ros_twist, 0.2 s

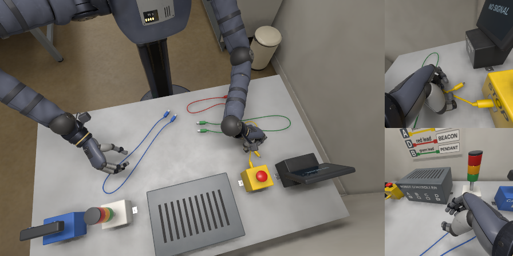R 497 -302 134, 18 67 -72, 97 -26 0, 26, tips 15 26 124, 21 67 125, 4 68 125, -12 68 122, -28 70 109. L 642 196 29, 37 3 -93, 8 -100 0, 15, tips 17 -26 106, 17 -68 108, 6 -43 74, -10 -41 66, -22 -40 60. Base. Camera 743 -163 826, -34 18 -92, 42 91 2

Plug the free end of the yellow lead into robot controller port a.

right_twist: {linear: {x: 0.000, y: 0.000, z: 0.000}, angular: {x: 0.00, y: 0.00, z: 0.00}}
right_gripper: {position: 0.026}
right_thumb: {thumb_x: 0.000, thumb_y: 0.000, thumb_z: 0.000}
right_index: {index_x: 0.000, index_y: 0.000, index_z: 0.000}
right_middle: {middle_x: 0.000, middle_y: 0.000, middle_z: 0.000}
right_ring: {ring_x: 0.000, ring_y: 0.000, ring_z: 0.000}
right_little: {little_x: 0.000, little_y: 0.000, little_z: 0.000}
left_twist: {linear: {x: 0.065, y: 0.025, z: -0.066}, angular: {x: 0.00, y: 0.00, z: 0.48}}
left_gripper: {position: 0.015}
left_thumb: {thumb_x: 0.000, thumb_y: 0.000, thumb_z: 0.000}
left_index: {index_x: 0.000, index_y: 0.000, index_z: 0.000}
left_middle: {middle_x: 0.000, middle_y: 0.000, middle_z: 0.000}
left_ring: {ring_x: 0.000, ring_y: 0.000, ring_z: 0.000}
left_little: {little_x: 0.000, little_y: 0.000, little_z: 0.000}
cmd_vel: {linear: {x: 0.000, y: 0.000}, angular: {z: 0.00}}
